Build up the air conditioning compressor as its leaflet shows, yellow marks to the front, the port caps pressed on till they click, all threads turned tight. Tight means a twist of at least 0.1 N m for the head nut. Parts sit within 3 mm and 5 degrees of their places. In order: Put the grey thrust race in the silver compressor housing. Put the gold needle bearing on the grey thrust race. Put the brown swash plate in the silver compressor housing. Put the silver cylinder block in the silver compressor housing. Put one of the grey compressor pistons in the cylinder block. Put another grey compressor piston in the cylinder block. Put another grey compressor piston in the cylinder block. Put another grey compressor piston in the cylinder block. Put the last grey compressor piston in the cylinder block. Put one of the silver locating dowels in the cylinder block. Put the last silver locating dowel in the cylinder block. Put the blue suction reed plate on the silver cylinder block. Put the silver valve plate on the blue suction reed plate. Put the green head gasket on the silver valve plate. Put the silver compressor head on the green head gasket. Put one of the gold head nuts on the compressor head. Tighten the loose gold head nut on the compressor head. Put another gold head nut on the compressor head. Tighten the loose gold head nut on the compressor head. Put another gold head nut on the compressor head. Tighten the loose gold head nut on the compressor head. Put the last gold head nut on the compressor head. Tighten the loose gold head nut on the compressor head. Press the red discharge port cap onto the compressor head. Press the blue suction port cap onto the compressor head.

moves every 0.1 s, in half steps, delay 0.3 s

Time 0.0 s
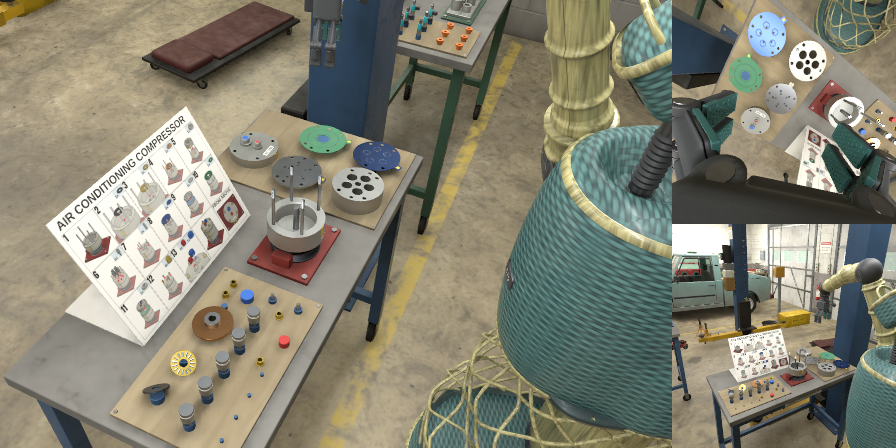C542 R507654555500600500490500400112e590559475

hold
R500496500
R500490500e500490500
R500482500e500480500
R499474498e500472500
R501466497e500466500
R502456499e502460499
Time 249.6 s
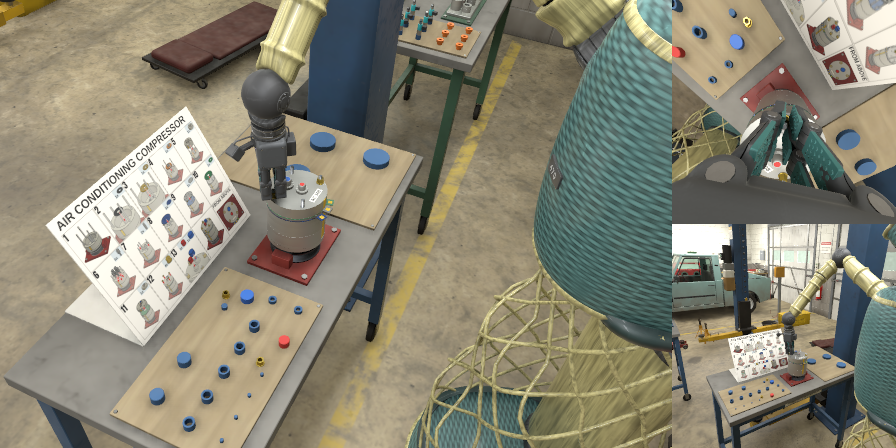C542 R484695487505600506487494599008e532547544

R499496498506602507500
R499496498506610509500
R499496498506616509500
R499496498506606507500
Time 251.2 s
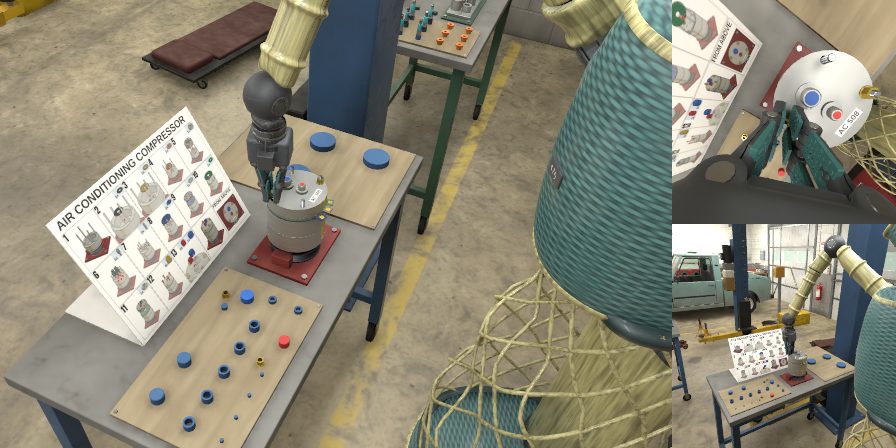C542 R484695487504600507599496488008e532532511

R499500498500526500500
R499500498501534502500
R499500498502534501500
R499500498502520501500
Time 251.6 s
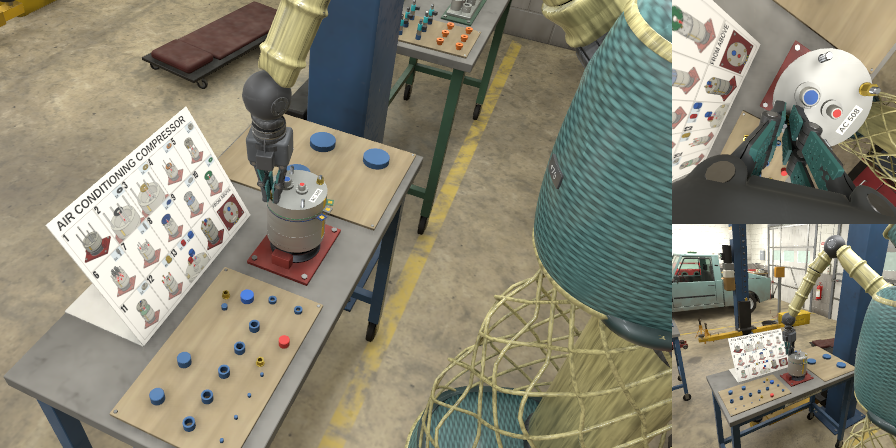C542 R484695487505600507598496479008e532532511

hold
hold
R500500500500500500500
hold
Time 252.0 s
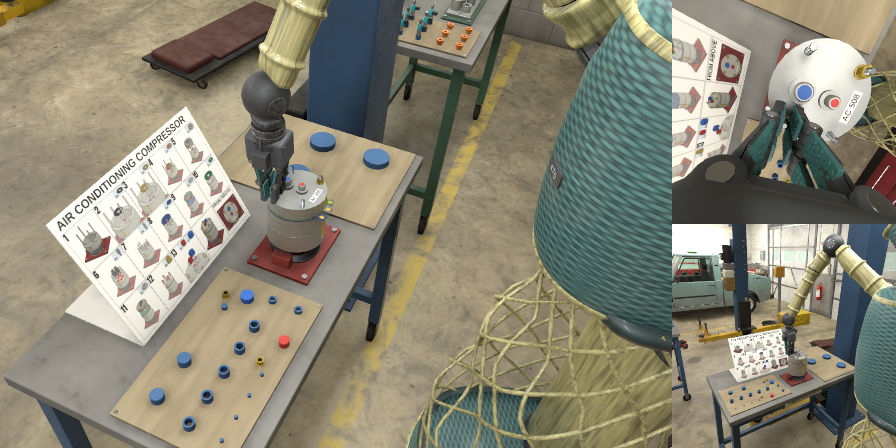C542 R484695487505600508593498464009e532532507

hold
hold
hold
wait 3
R500500500500500500510
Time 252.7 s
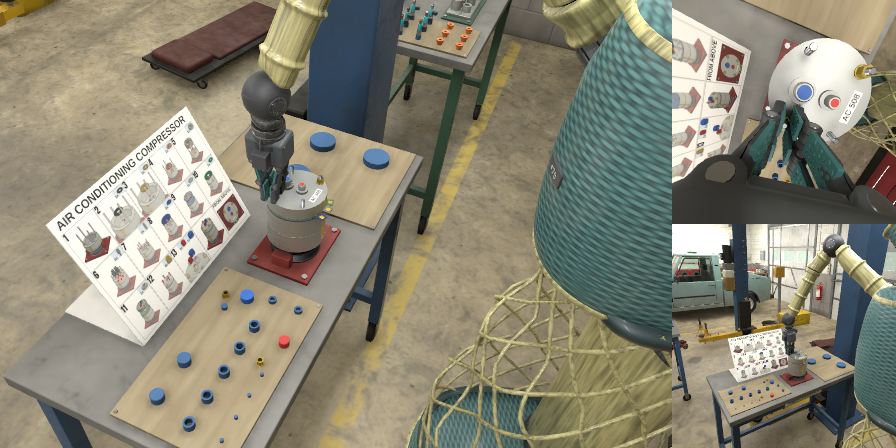C542 R484695487505600507593498464009e532531507

R500500500500500500509
hold
hold
hold
hold
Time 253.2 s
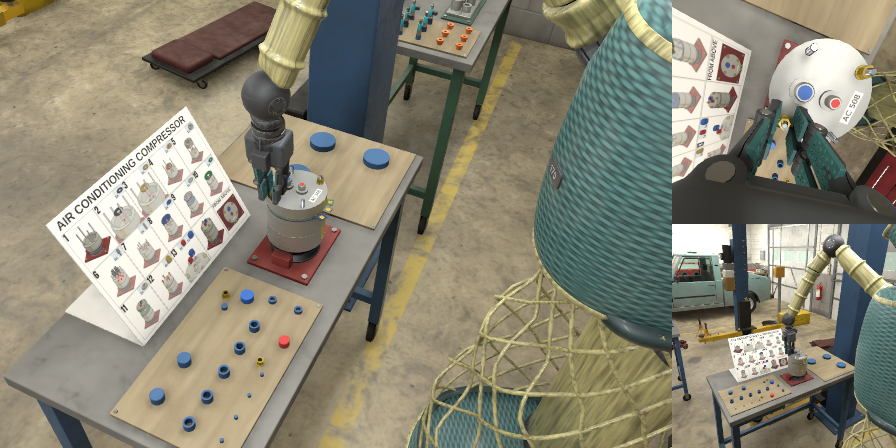C542 R484695487505600507594498465018e532532507

R500484500500502500500
R499468496
R493460483500496500500
R483462469498486501500
R469478448498464501500
R461502432498440501500
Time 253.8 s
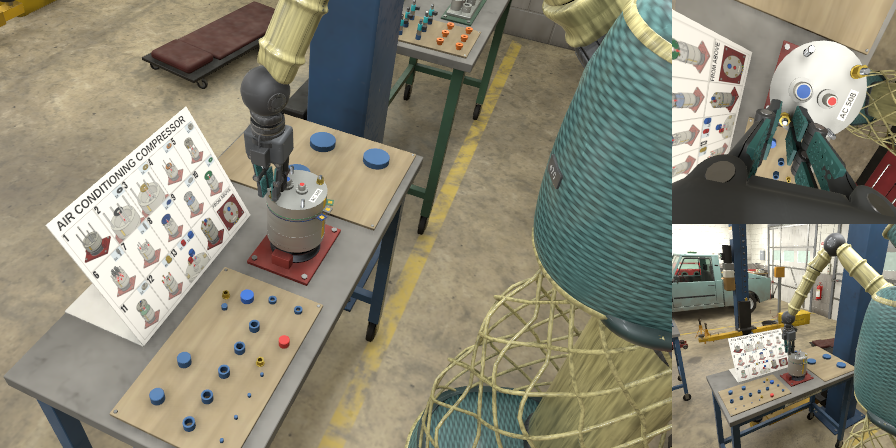C542 R484692487505600507593498464018e534529508

R459526426498424501500
R460544430496416501500
R465560441494412502500
R472570450494412502500e452580513
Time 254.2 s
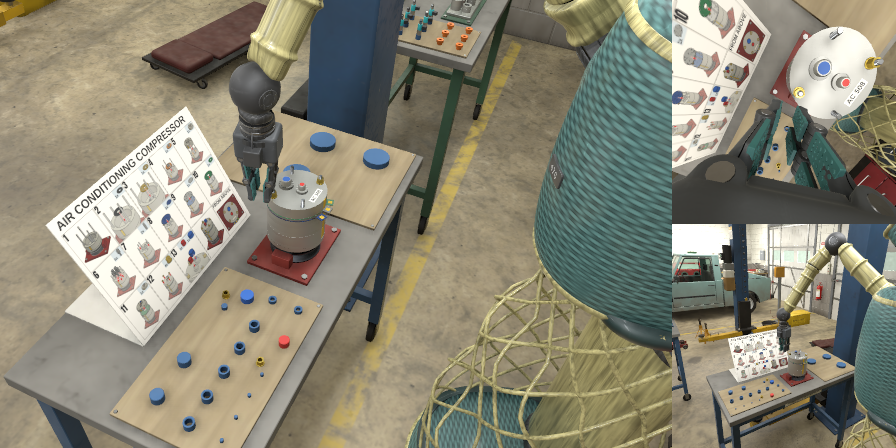C542 R478687476503600507599498490018e533530508

R476578457496412501500e454586513
R481582462496412499500e455592518
R485588469496412499500e459598524
R487588476496414499500e465596522
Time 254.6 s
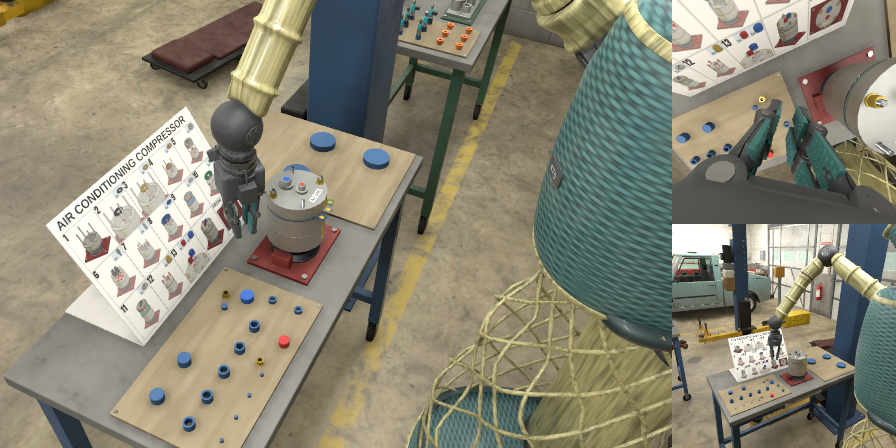C542 R470700463500600504584498554018e523546511

R491578484498426499500e472586520
R495564489498438501500
R498542492498458501500
R501526496498476501500
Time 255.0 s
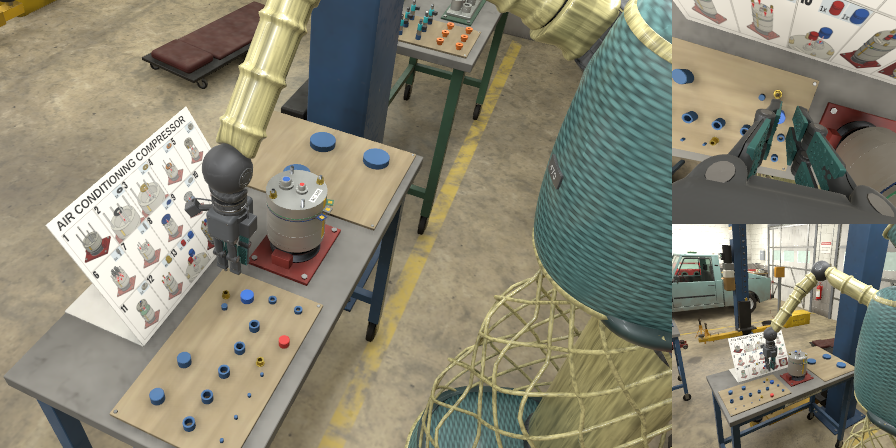C542 R466720456500600501526499596018e512572516

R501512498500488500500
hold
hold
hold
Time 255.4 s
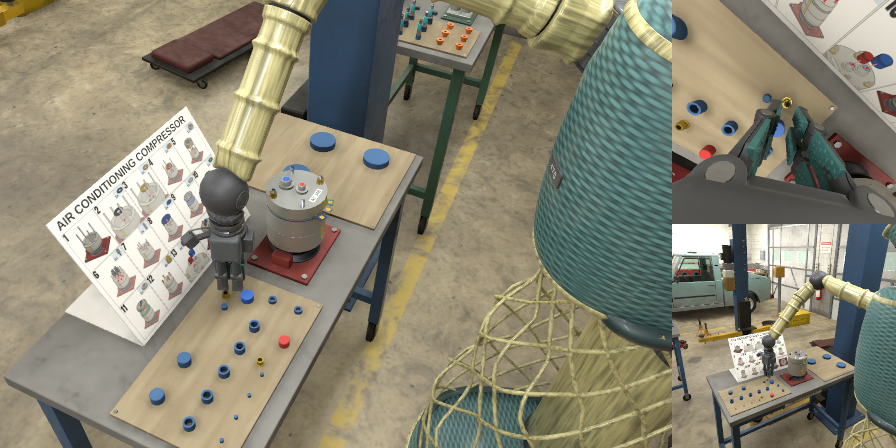C542 R465729454501600500499500600018e510579517

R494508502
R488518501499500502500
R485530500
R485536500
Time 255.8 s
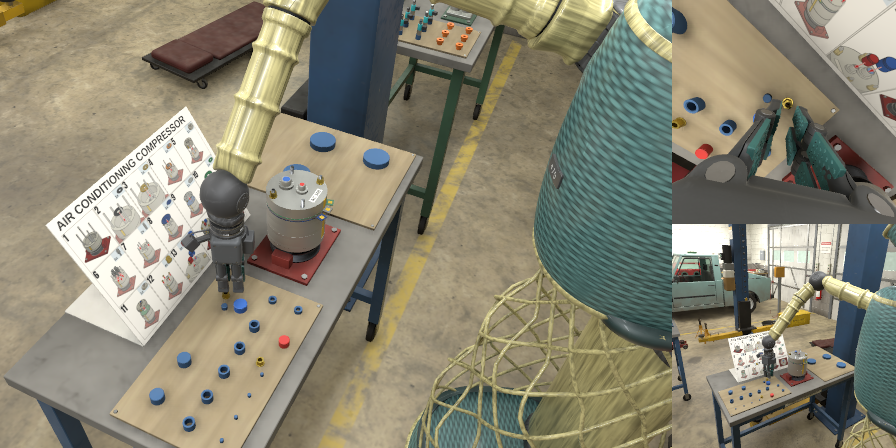C542 R465729454501600500497500600018e510580517

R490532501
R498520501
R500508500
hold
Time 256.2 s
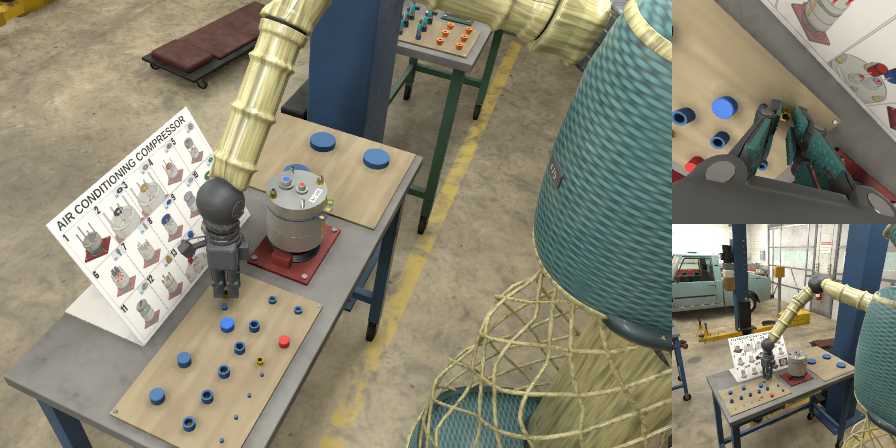C542 R462735454500600500497500600018e509586517

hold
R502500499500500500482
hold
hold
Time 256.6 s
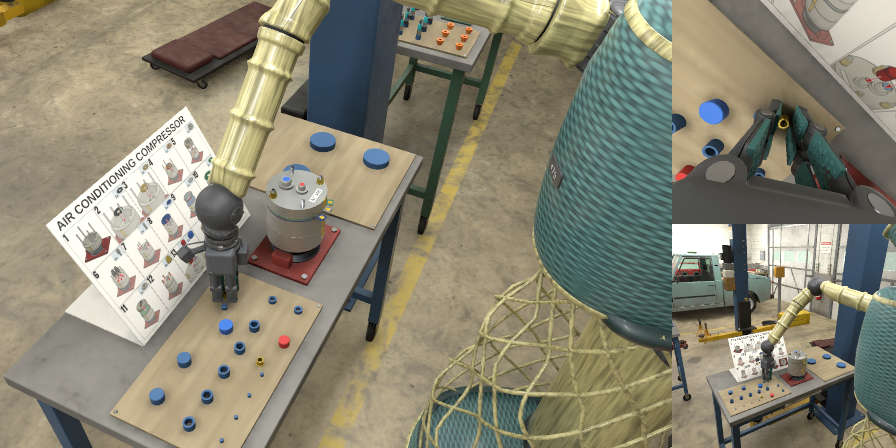C542 R462738454500600500498500600018e508588516

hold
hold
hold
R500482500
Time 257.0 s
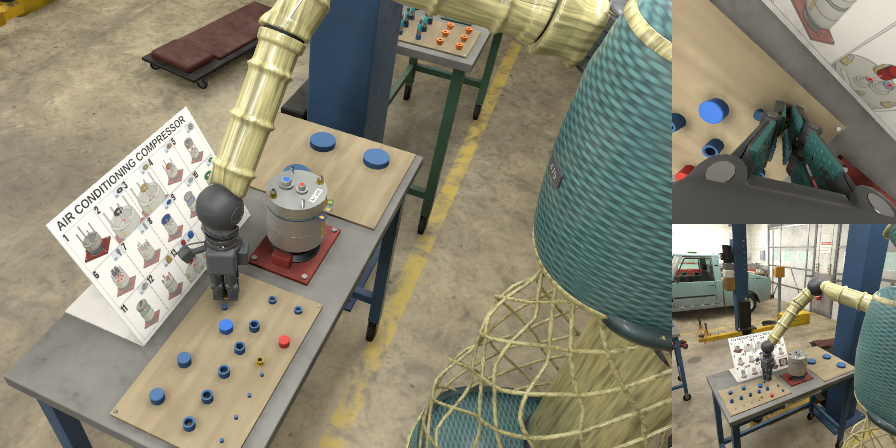C542 R462738454500600500498500600008e508588516

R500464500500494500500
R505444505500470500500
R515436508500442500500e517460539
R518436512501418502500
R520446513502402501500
